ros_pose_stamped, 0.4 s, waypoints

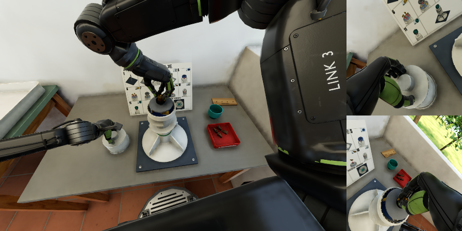R 423 -50 319, 1 0 -100, 7 -100 1, 4, tips 14 37 124, 21 49 123, 4 63 126, -12 62 121, -27 55 109. L 455 196 79, 0 0 -100, -100 0 0, 60, tips 15 -9 124, 21 -84 125, 4 -84 125, -12 -85 122, -28 -87 109. Camera 98 -17 581, 62 -16 -77, -25 -97 0
right_pose: {position: {x: 0.4233, y: -0.0501, z: 0.3191}, orientation: {x: 0.999, y: 0.035, z: 0.005, w: 0.003}}
right_gripper: {position: 0.0040}
right_thumb: {thumb_x: 0.0137, thumb_y: 0.0369, thumb_z: 0.1240}
right_index: {index_x: 0.0210, index_y: 0.0491, index_z: 0.1234}
right_middle: {middle_x: 0.0041, middle_y: 0.0625, middle_z: 0.1256}
right_ring: {ring_x: -0.0117, ring_y: 0.0623, ring_z: 0.1211}
right_little: {little_x: -0.0275, little_y: 0.0547, little_z: 0.1092}
left_pose: {position: {x: 0.4552, y: 0.1960, z: 0.0793}, orientation: {x: -0.706, y: 0.708, z: 0.000, w: 0.001}}
left_gripper: {position: 0.0598}
left_thumb: {thumb_x: 0.0151, thumb_y: -0.0091, thumb_z: 0.1242}
left_index: {index_x: 0.0211, index_y: -0.0840, index_z: 0.1255}
left_middle: {middle_x: 0.0040, middle_y: -0.0839, middle_z: 0.1254}
left_ring: {ring_x: -0.0123, ring_y: -0.0849, ring_z: 0.1217}
left_little: {little_x: -0.0275, little_y: -0.0868, little_z: 0.1093}

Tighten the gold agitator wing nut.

right_pose: {position: {x: 0.4226, y: -0.0503, z: 0.3195}, orientation: {x: 1.000, y: 0.031, z: -0.001, w: 0.001}}
right_gripper: {position: 0.0000}
right_thumb: {thumb_x: 0.0177, thumb_y: 0.0478, thumb_z: 0.1210}
right_index: {index_x: 0.0210, index_y: 0.0472, index_z: 0.1224}
right_middle: {middle_x: 0.0041, middle_y: 0.0586, middle_z: 0.1246}
right_ring: {ring_x: -0.0118, ring_y: 0.0604, ring_z: 0.1202}
right_little: {little_x: -0.0274, little_y: 0.0548, little_z: 0.1092}
left_pose: {position: {x: 0.4553, y: 0.1958, z: 0.0796}, orientation: {x: -0.706, y: 0.708, z: 0.000, w: 0.002}}
left_gripper: {position: 0.0495}
left_thumb: {thumb_x: 0.0152, thumb_y: -0.0151, thumb_z: 0.1242}
left_index: {index_x: 0.0211, index_y: -0.0790, index_z: 0.1255}
left_middle: {middle_x: 0.0040, middle_y: -0.0789, middle_z: 0.1254}
left_ring: {ring_x: -0.0123, ring_y: -0.0799, ring_z: 0.1217}
left_little: {little_x: -0.0275, little_y: -0.0828, little_z: 0.1093}
